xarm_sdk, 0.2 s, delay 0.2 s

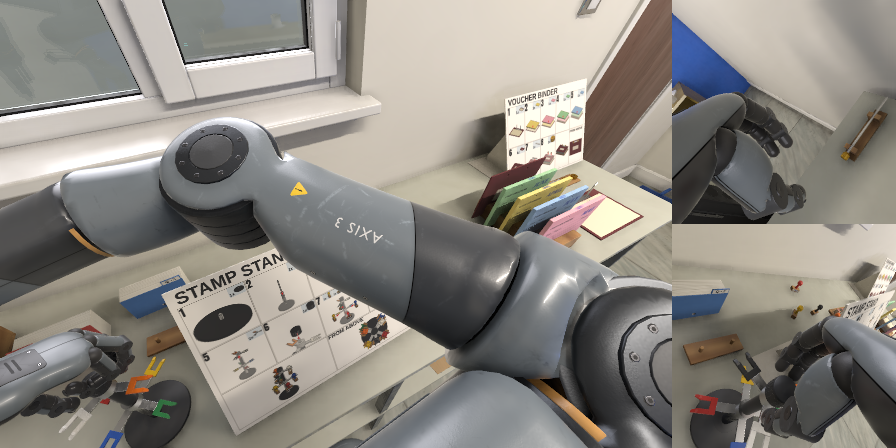R 382 193 203, -1 1 -100, 49 -87 -1, 42, tips 17 18 123, 26 76 125, 6 76 125, -13 40 66. L 378 445 262, 0 0 -100, 91 -42 0, 42, tips 16 -18 123, 26 -76 124, 6 -76 124, -13 -40 67. Base. Camera 120 -40 626, 61 -35 -72, -49 -87 0
right.set_servo_cartesian([382.3, 193.1, 203.0, -179.4, 0.2, 29.4])
right.set_gripper_position(373)
right.move_thumb(16.7, 17.6, 123.5)
right.move_index(26.2, 76.1, 124.9)
right.move_middle(5.6, 76.2, 124.8)
right.move_ring(-13.1, 40.4, 65.8)
left.set_servo_cartesian([378.0, 445.2, 262.2, 180.0, 0.0, 64.9])
left.set_gripper_position(370)
left.move_thumb(16.1, -17.7, 123.2)
left.move_index(26.2, -75.7, 124.2)
left.move_middle(5.6, -76.3, 124.1)
left.move_ring(-13.1, -40.4, 66.6)
base.move(0.0, 0.0, 0.0)

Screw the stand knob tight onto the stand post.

right.set_servo_cartesian([383.2, 194.4, 202.8, -179.9, 0.2, 37.2])
right.move_thumb(16.4, 17.2, 123.5)
right.move_index(26.3, 76.2, 124.9)
right.move_middle(5.6, 76.1, 124.8)
right.move_ring(-13.3, 40.4, 66.1)
left.set_servo_cartesian([378.0, 445.1, 262.2, 180.0, 0.0, 64.9])
left.set_gripper_position(368)
left.move_thumb(16.3, -17.7, 123.2)
left.move_index(26.2, -76.6, 124.2)
left.move_ring(-13.2, -40.4, 66.7)
